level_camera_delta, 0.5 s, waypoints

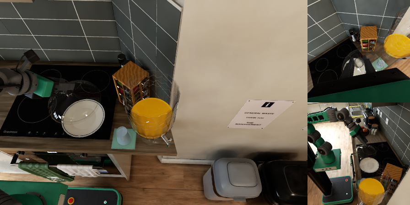R -308 536 406, 27 79 56, 90 0 -44, 31. Camera 938, 0 85 52, 100 0 0

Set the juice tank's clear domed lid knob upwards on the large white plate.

R437679561499479500469
